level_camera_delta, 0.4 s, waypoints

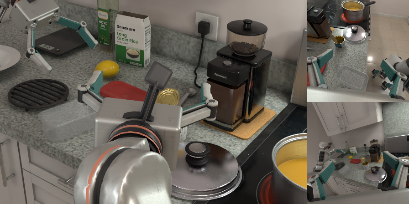R 3 331 638, 10 7 99, 99 6 -11, 144. L -184 496 1082, 65 63 -42, -59 8 -80, 144. Camera 720, 1 49 87, 100 -2 0

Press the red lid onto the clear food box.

R500500500500500500500 L442587548526496552500
